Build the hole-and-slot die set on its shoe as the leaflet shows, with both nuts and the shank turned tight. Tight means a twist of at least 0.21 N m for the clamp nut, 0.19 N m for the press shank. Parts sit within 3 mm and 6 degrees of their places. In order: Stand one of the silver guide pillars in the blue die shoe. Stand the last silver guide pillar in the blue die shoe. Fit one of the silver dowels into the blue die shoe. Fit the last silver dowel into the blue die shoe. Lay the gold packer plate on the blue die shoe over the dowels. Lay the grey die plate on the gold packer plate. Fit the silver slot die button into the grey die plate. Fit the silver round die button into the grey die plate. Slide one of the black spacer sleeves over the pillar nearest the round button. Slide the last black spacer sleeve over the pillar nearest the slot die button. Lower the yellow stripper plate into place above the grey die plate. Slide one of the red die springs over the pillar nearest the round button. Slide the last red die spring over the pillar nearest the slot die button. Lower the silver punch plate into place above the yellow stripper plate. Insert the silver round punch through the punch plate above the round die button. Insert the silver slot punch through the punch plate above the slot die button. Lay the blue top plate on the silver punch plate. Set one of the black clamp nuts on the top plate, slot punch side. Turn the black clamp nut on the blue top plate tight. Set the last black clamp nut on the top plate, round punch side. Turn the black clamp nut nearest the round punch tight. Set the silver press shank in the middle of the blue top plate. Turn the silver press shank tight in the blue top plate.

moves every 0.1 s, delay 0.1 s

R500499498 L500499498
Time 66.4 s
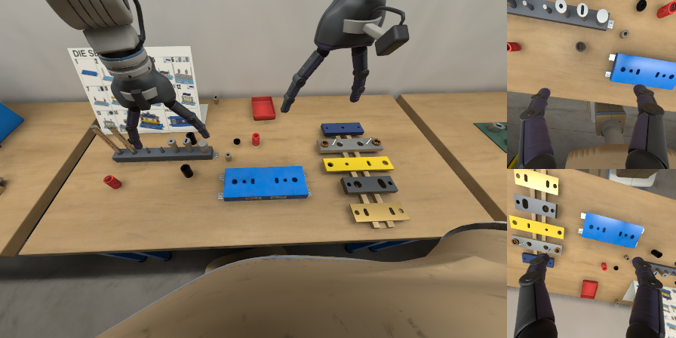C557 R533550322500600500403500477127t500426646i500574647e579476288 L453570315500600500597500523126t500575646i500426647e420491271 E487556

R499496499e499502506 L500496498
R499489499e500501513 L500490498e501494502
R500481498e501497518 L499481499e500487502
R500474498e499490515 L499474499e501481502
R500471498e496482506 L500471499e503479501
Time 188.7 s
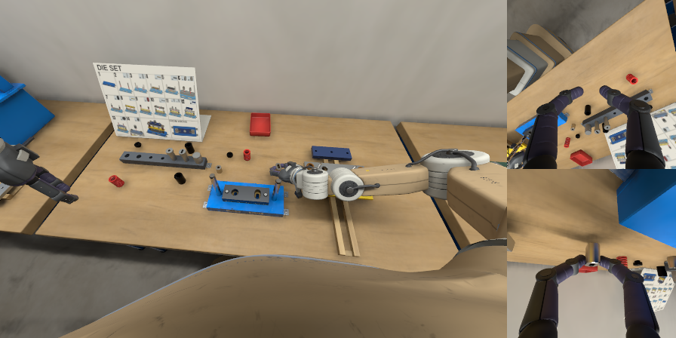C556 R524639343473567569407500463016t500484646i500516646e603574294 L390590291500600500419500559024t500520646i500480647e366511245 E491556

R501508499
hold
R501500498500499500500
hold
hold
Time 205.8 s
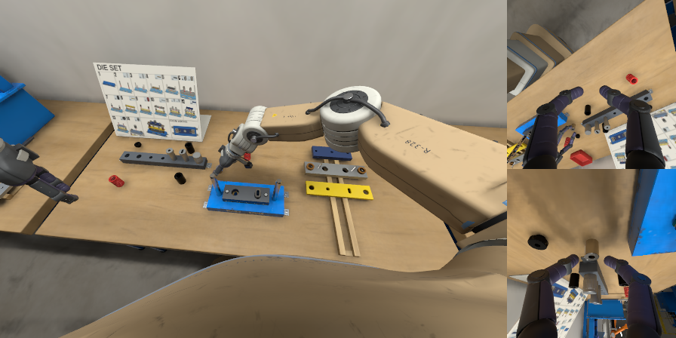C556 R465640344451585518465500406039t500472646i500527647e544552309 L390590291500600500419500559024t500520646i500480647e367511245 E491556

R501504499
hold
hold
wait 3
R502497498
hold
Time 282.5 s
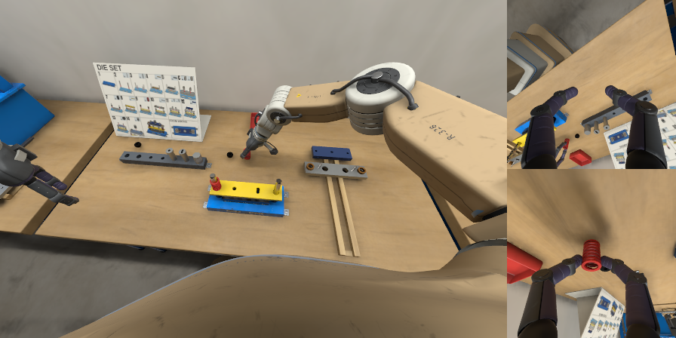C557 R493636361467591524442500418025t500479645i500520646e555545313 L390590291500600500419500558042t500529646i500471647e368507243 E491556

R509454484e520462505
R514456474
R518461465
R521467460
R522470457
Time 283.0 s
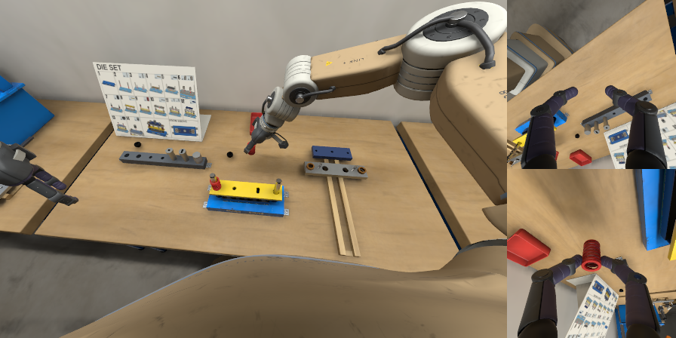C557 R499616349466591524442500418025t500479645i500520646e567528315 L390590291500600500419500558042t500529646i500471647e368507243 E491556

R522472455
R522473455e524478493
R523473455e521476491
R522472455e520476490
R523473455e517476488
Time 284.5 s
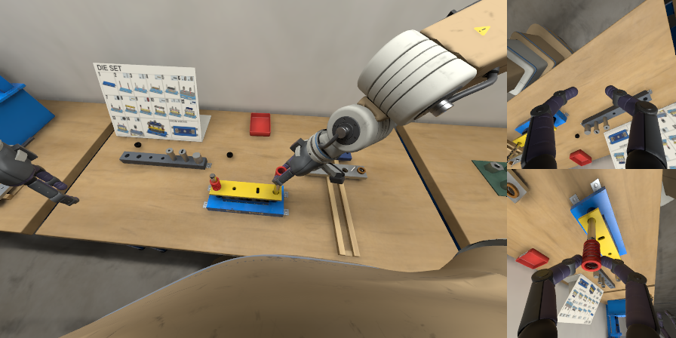C556 R519597310466591523442500418025t500479645i500520646e588508308 L389590291500600500419500558042t500529646i500471647e368508244 E491556

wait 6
R501502500
R500505501499500499500
R500506501
R501506500
R502505499
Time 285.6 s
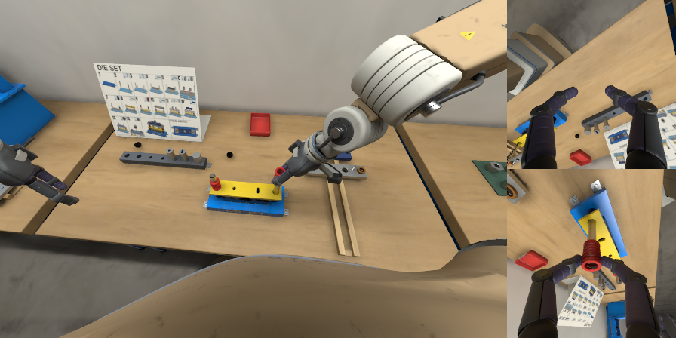C556 R518599310467592522442500418025t500479645i500520646e587510309 L389590291500600500419500558042t500529646i500471647e368508244 E491556

R501503499
R501501499
hold
hold
hold
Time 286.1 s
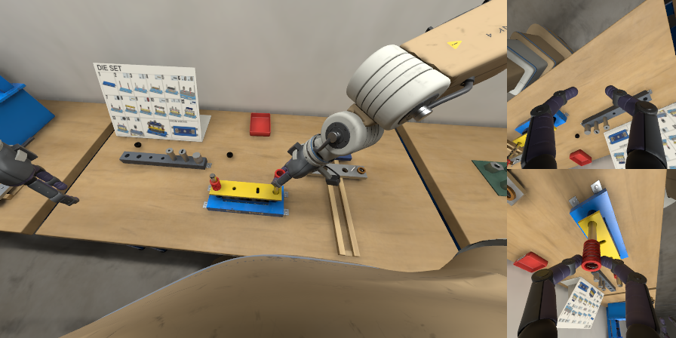C556 R519601310467592522442500418025t500479645i500520646e587512310 L389590291500600500419500558042t500529646i500471647e368508244 E491556

R501506499
R501515499
R501523499
R501526499
R501527499e498523506
R502524499e500520504
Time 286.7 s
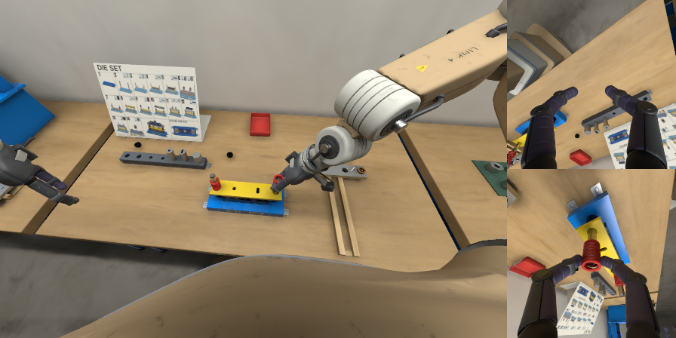C556 R518610310468592522442499418025t500479645i500520646e586520312 L389590291500600500419500558042t500529646i500471647e368508244 E491556

R502518498
R501511498
R501505499
hold
hold
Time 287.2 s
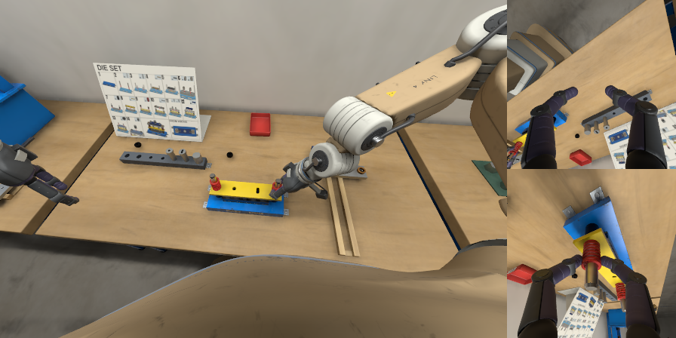C556 R518618310467592522442500418025t500479645i500520646e585527314 L389590291500600500419500558042t500529646i500471647e368508244 E491556

Rt500510497i500486496
Rt500503499i500495499
Rt500499500i500501500
Rt500497500i500503500
Rt500495500i500504500
Rt500493500i500507500
hold
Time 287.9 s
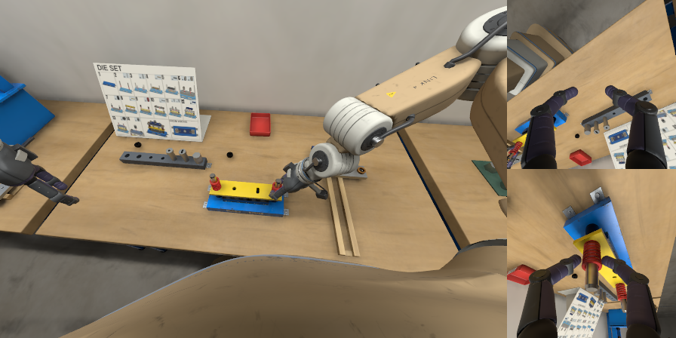C556 R519619310467592522442500418033t500475645i500524646e585527314 L389590291500600500419500558042t500529646i500471647e368508244 E491556

hold
Rt500499501i500501500
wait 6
R500499499
hold
hold
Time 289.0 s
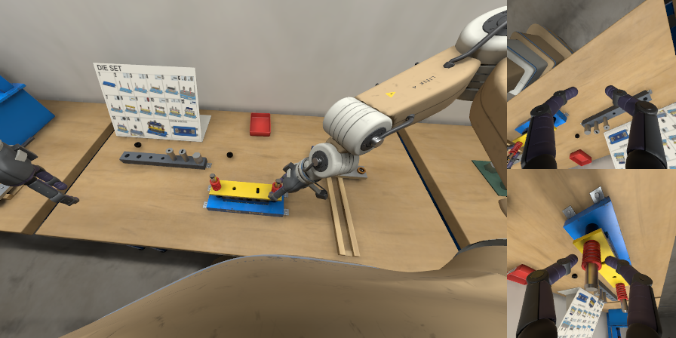C556 R518619310467592522442500418042t500470646i500529647e585527314 L389590291500600500419500558042t500529646i500471647e368508244 E491556

hold
R501491499t500488500i500512500
R501481499
R501473499
R501467499
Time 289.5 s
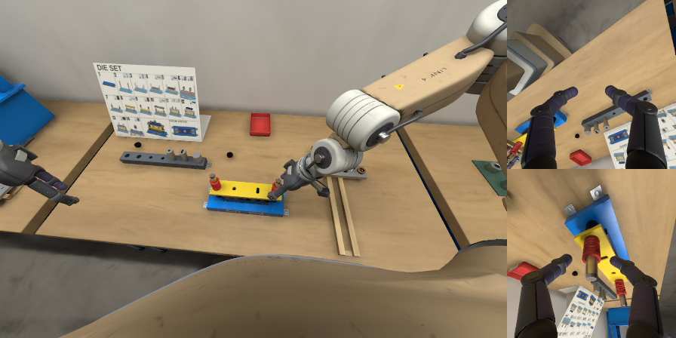C556 R518614310467592523442500418062t500460646i500538647e585524313 L389590291500600500419500558042t500529646i500471647e368508244 E491556

R504463500500499499500
R508465503499498499500
R523480511498494496500e529486486
R539497520497491493500e539499485
R548508524497489492500
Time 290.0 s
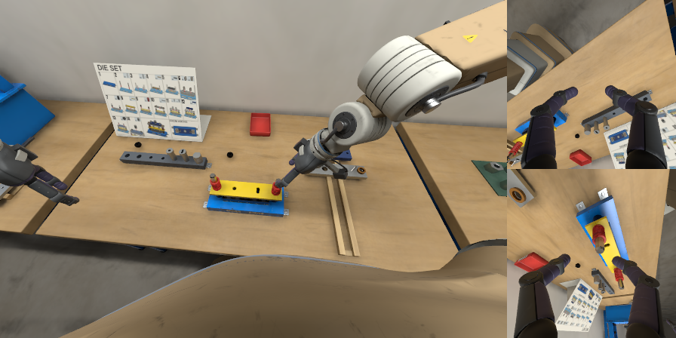C556 R525600314470593519447501415066t500459646i500541646e592512308 L390590291500600500419500558042t500529646i500471647e368508244 E491556

R549513524497489492500
R548514523497489491500
R547514523498488491500
R548514524498488491500
R547514524498489491500e504503498
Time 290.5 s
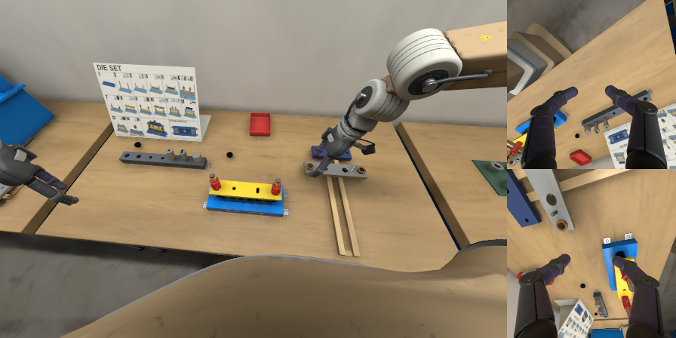C556 R550607326481598509466502406066t500459646i500541646e609517301 L389590291500600500419500558042t500529646i500471647e367507244 E491556

R548514524498489490500e500503501
R547514524498489491500e498510504
R546519523498489491500
R541523520498490492500
R530529515499493494500e493521509
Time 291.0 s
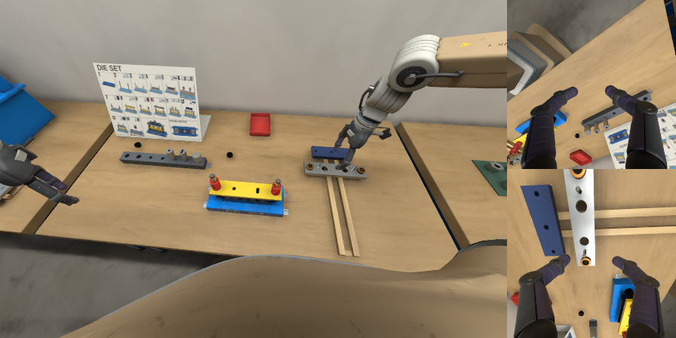C556 R574617339495600501485500401066t500459646i500541646e610521301 L389590291500600500419500558042t500529646i500471647e367507244 E491556

R518532508500495496500
R509527503
R503518501
R500508499501500499500
hold
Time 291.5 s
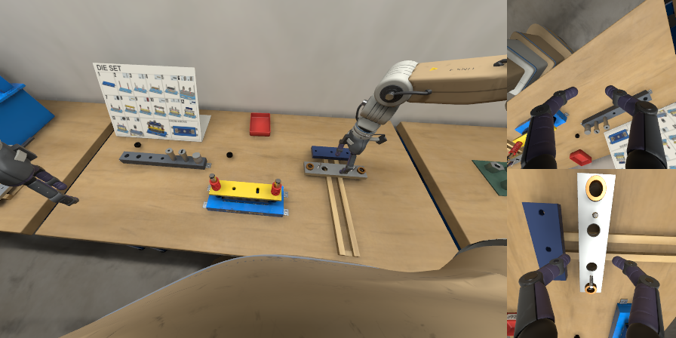C557 R581630342499600499491499400066t500459646i500541646e608530304 L389590291500600500419500558042t500529646i500471647e367507243 E491556

hold
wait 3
R499498499
hold
hold
R500499499
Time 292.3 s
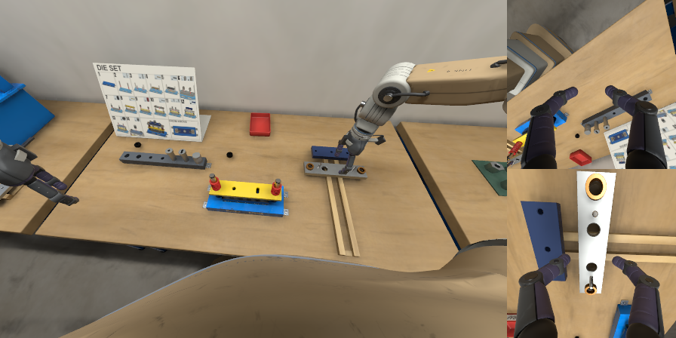C556 R581630342500600500491500400066t500459646i500541646e607530305 L389590291500600500419500558042t500529646i500471647e367507244 E491556

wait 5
R500506499
R501513498
R501520498
R501521498
R500519498
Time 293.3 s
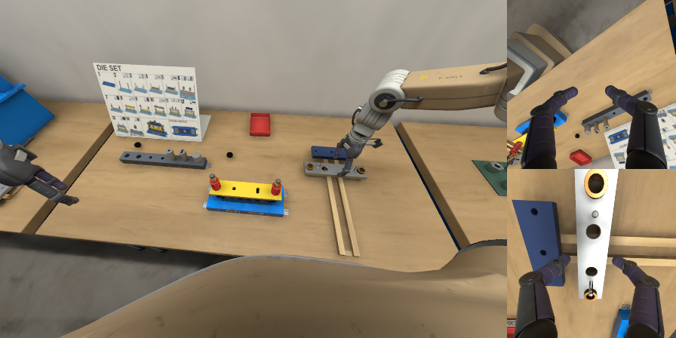C556 R581635342500600500491500400066t500459646i500541646e607533305 L389590291500600500419500558042t500529646i500471647e367507244 E491556

R500513498
R501507499
hold
R500499499
hold
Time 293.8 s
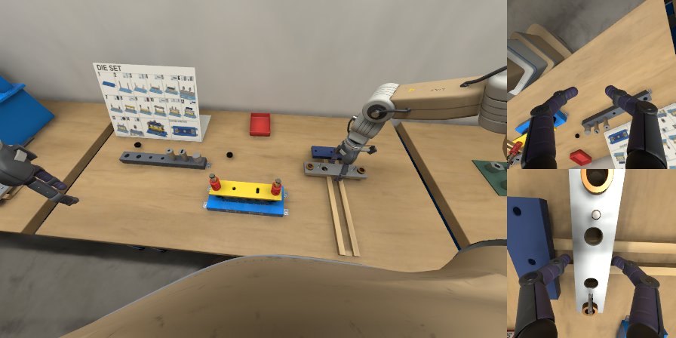C556 R581641342500600500491500400066t500459646i500541646e605538306 L389590291500600500419500558042t500529646i500471647e367507243 E491556

Rt500505500i500495500
hold
Rt500505500i500495500
Rt500505500i500495500
Rt500505500i500495500
Rt500505500i500501500
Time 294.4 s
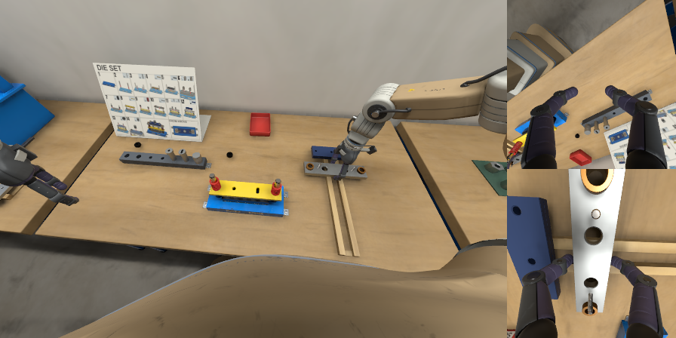C556 R581641342500600500491500400055t500465646i500536647e605538306 L389590291500600500419500558042t500529646i500471647e367507244 E491556

Rt500507498i500490498
Rt500520494i500470491
Rt500531488i500454481
Rt500533487i500452478
Rt500534486i500451477
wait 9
R500497498
R500490498
R500484498
R500484500
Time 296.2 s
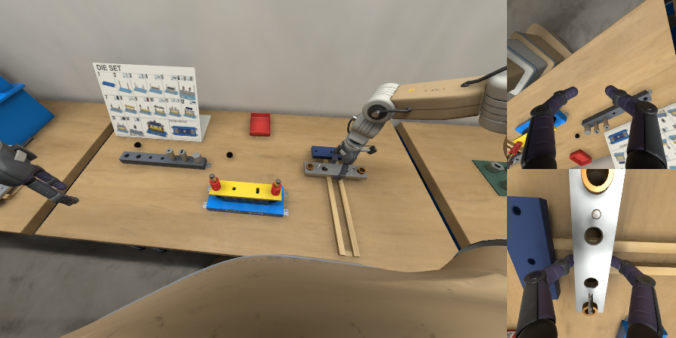C557 R581641341500600499492499400049t500468646i500534646e605537306 L389590291500600500419500558042t500529646i500471647e367507243 E491556

R499488500
R499487499
hold
hold
R499489499
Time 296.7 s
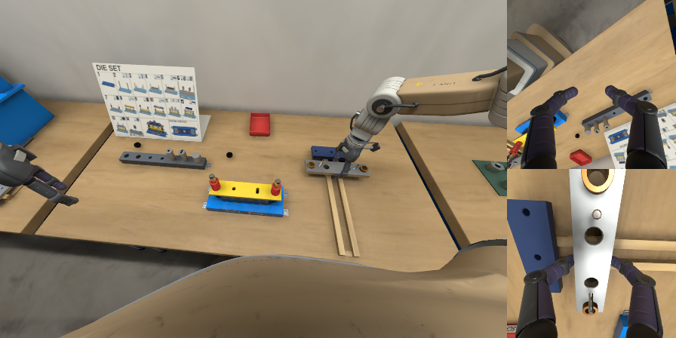C557 R581637342500600500491500400049t500468646i500534646e607535305 L389590290500600500419500558042t500529646i500471647e367507243 E491556

R499482499
R497469499
R495459497
R487450495
R478447492
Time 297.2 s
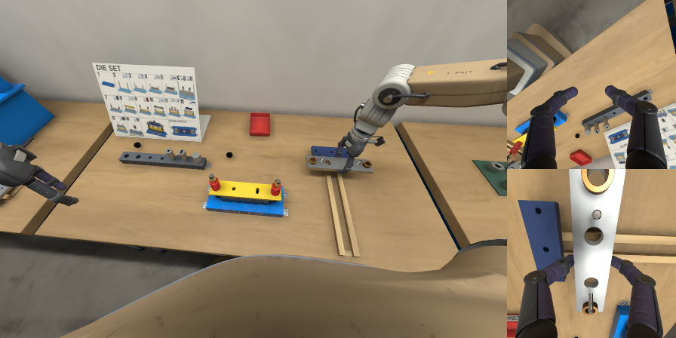C557 R580628341500600500491500400049t500468646i500534646e608530303 L389590290500600500419500558042t500529646i500471647e367507243 E491556

R466452489e487477504
R458458485e479479508
R453469482e473483511
R448475482e469484512
R448479481e462483512
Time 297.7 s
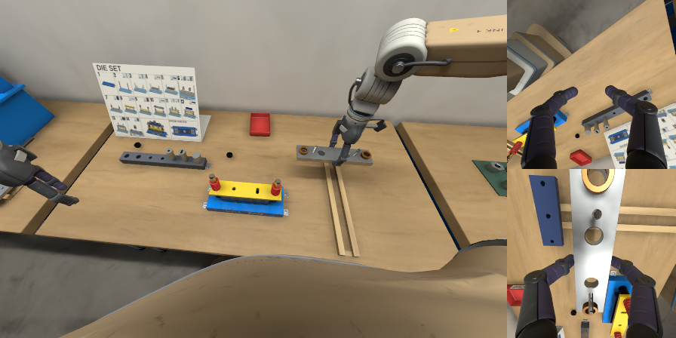C557 R563609336500600501491501400049t500468646i500534646e603519305 L389590291500600500419500558042t500529646i500471647e367507243 E491556

R447480481e460481510
R448481481e459485509
R448482481e458490508
R447481481e456488505
R449481481e454482499
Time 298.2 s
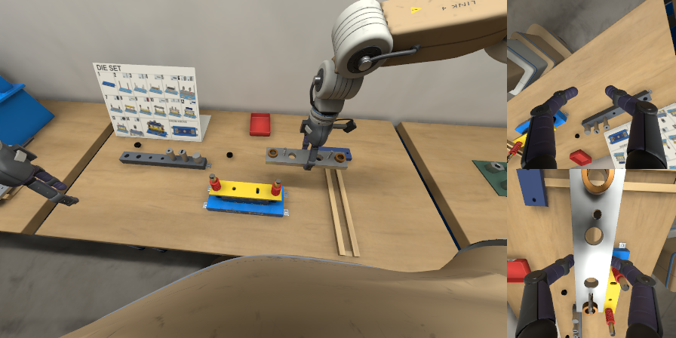C557 R536602327500600500491500400049t500469646i500534646e584512310 L389590291500600500419500558042t500529646i500471647e367507243 E491556

R450480482e453482496
R449480481e453487494
R450480482e455492493
R451483482e454494490
R456492484e458500491
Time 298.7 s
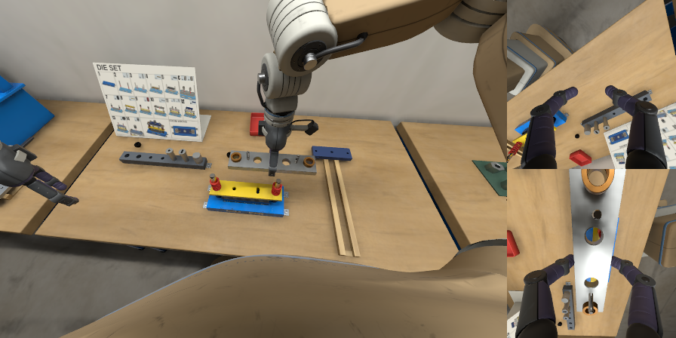C557 R510594317501600500491500400049t500468646i500534646e560506308 L390590290500600500419500558042t500529646i500471647e368507243 E491556

R464503486e463507493
R478513491e475512497
R491516496e486513500
R500514498e494511502 L502498499
R502507499e497505501
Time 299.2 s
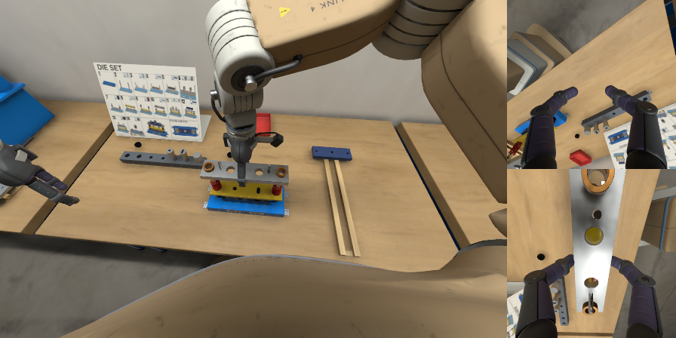C557 R494599312501600500491500400049t500469646i500534646e545510306 L390590291500600500419500558042t500529646i500471647e368507244 E491556

Re498502500
R501496499
hold
hold
hold
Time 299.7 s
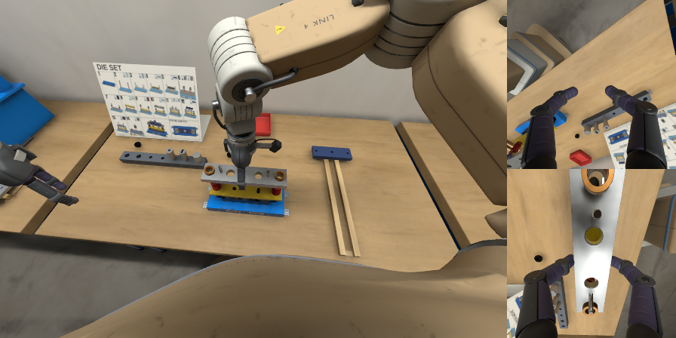C557 R493602312500600500491500400049t500468646i500534646e544512307 L390590291500600500419500558042t500529646i500471647e368507243 E491556

hold
R502494498
R503494498
hold
hold
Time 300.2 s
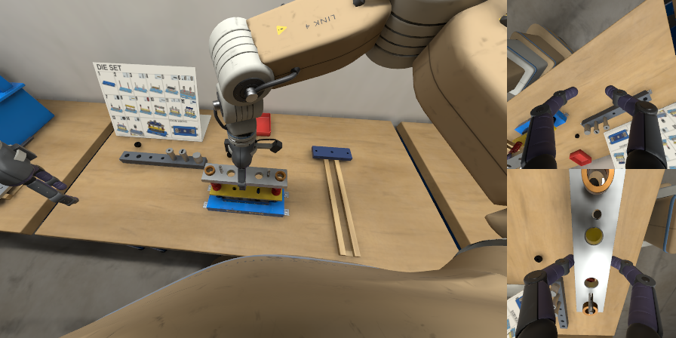C557 R494602312500600500491500400049t500468646i500534646e544512307 L390590291500600500419500558042t500529646i500471647e368507243 E491556

hold
hold
hold
hold
R501497500499500500500e497500499
R501500501e496501499
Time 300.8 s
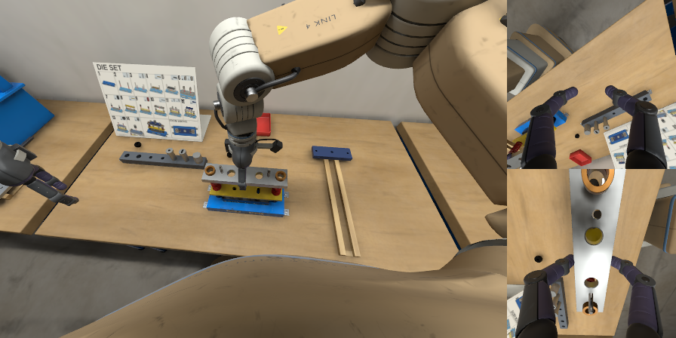C557 R494602312500600500491500400049t500469646i500534646e544512307 L390590291500600500419500558042t500529646i500471647e368507243 E491556

R501501501499501500500e496503500
R501500500e497503500
R502499499500500500500e498502500
R502499499e497501499
R502497499e498500499
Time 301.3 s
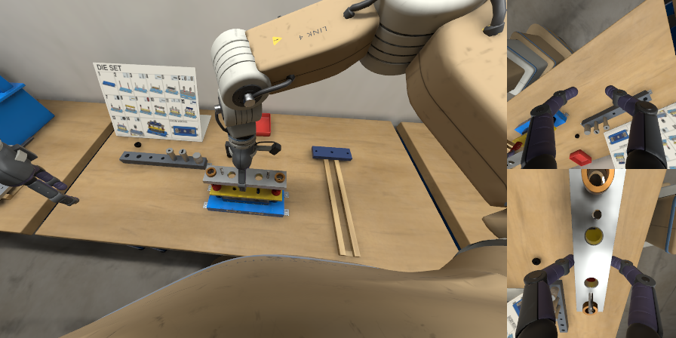C557 R494606312501600499491499400049t500468646i500534646e543514307 L390590291500600500419500558042t500529646i500471647e368507243 E491556

Re498499499
hold
hold
R501499498
R501503498
